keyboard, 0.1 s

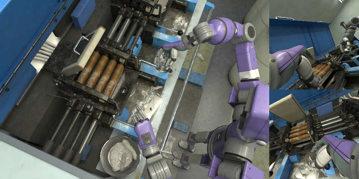R 120 834 457, -35 63 -69, -77 23 60, 25, tips 15 25 124, 24 65 126, 6 65 125, -10 43 56. L 10 799 212, -29 59 75, 22 81 -55, 46, tips 15 -5 125, 15 -88 126, 6 -43 75, -10 -40 66. Base. Camera 1067, -1 93 38, 100 1 0

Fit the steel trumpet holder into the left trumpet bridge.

R> a5 r6 s13 k3 q1 j2 x15 L> d6 r2 w7 i4 e1 l1 x1
